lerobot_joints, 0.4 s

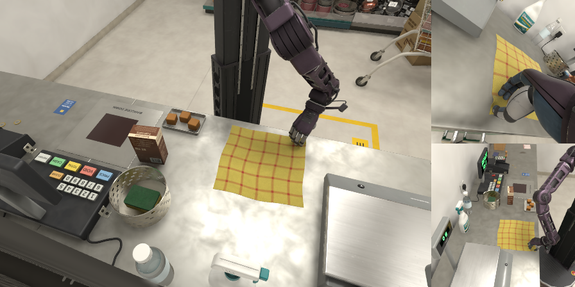R joints 61 -1 -134 69 56 -78 164, 407 -52 12, 0 0 -100, 40 -92 0, 20, tips 13 24 103, 17 57 105, 3 57 105, -10 54 102, -23 56 92. Torso joints 904. Camera 778 -568 717, -56 26 -78, 46 89 -3
{"j1.pos": 61.2, "j2.pos": -0.9, "j3.pos": -134.2, "j4.pos": 68.9, "j5.pos": 55.8, "j6.pos": -77.8, "j7.pos": 164.4, "grip.pos": 25, "thumb_x.pos": 13.0, "thumb_y.pos": 24.3, "thumb_z.pos": 103.4, "index_x.pos": 17.4, "index_y.pos": 56.6, "index_z.pos": 104.8, "middle_x.pos": 3.5, "middle_y.pos": 57.2, "middle_z.pos": 104.8, "ring_x.pos": -10.2, "ring_y.pos": 54.1, "ring_z.pos": 102.0, "little_x.pos": -22.8, "little_y.pos": 56.2, "little_z.pos": 91.9, "t1.pos": 903.9}

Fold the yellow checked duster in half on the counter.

{"j1.pos": 60.8, "j2.pos": -1.2, "j3.pos": -134.3, "j4.pos": 68.3, "j5.pos": 55.8, "j6.pos": -77.6, "j7.pos": 164.2, "grip.pos": 23, "thumb_x.pos": 13.3, "thumb_y.pos": 24.9, "thumb_z.pos": 103.0, "index_x.pos": 17.4, "index_y.pos": 55.3, "index_z.pos": 105.3, "middle_x.pos": 3.5, "middle_y.pos": 55.2, "middle_z.pos": 104.4, "ring_x.pos": -10.2, "ring_y.pos": 51.2, "ring_z.pos": 101.9, "little_x.pos": -22.8, "little_y.pos": 54.3, "little_z.pos": 91.9, "t1.pos": 903.7}
